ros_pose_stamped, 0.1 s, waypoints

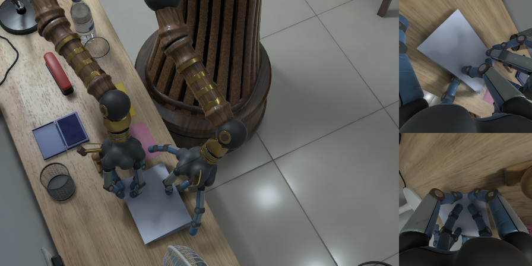R 784 20 24, 47 21 -86, -84 41 -36, 26, tips 0 -23 179, 23 -1 178, -1 22 178, -23 0 179. L 756 140 34, 47 -48 -74, 52 -53 67, 0, tips 0 -1 172, 139 0 161, 0 -17 181, -139 0 161. Camera 1280 398 1606, -42 -13 -90, -31 95 0
right_pose: {position: {x: 0.7838, y: 0.0202, z: 0.0241}, orientation: {x: -0.540, y: 0.798, z: -0.049, w: 0.264}}
right_gripper: {position: 0.0261}
right_thumb: {thumb_x: 0.0000, thumb_y: -0.0233, thumb_z: 0.1787}
right_index: {index_x: 0.0226, index_y: -0.0012, index_z: 0.1782}
right_middle: {middle_x: -0.0010, middle_y: 0.0224, middle_z: 0.1783}
right_ring: {ring_x: -0.0234, ring_y: 0.0000, ring_z: 0.1790}
left_pose: {position: {x: 0.7556, y: 0.1396, z: 0.0338}, orientation: {x: 0.863, y: 0.353, z: 0.136, w: 0.334}}
left_gripper: {position: 0.0000}
left_thumb: {thumb_x: 0.0000, thumb_y: -0.0007, thumb_z: 0.1723}
left_index: {index_x: 0.1385, index_y: 0.0000, index_z: 0.1613}
left_middle: {middle_x: 0.0000, middle_y: -0.0167, middle_z: 0.1809}
left_ring: {ring_x: -0.1385, ring_y: 0.0000, ring_z: 0.1613}

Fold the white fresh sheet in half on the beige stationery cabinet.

right_pose: {position: {x: 0.7837, y: 0.0199, z: 0.0206}, orientation: {x: -0.538, y: 0.798, z: -0.046, w: 0.266}}
right_gripper: {position: 0.0317}
right_thumb: {thumb_x: 0.0000, thumb_y: -0.0236, thumb_z: 0.1785}
right_index: {index_x: 0.0272, index_y: 0.0053, index_z: 0.1801}
right_middle: {middle_x: 0.0040, middle_y: 0.0284, middle_z: 0.1813}
right_ring: {ring_x: -0.0231, ring_y: 0.0000, ring_z: 0.1784}
left_pose: {position: {x: 0.7552, y: 0.1398, z: 0.0336}, orientation: {x: 0.863, y: 0.353, z: 0.136, w: 0.334}}
left_thumb: {thumb_x: 0.0000, thumb_y: -0.0029, thumb_z: 0.1708}
left_index: {index_x: 0.1399, index_y: 0.0000, index_z: 0.1601}
left_middle: {middle_x: 0.0000, middle_y: -0.0124, middle_z: 0.1790}
left_ring: {ring_x: -0.1399, ring_y: 0.0000, ring_z: 0.1601}
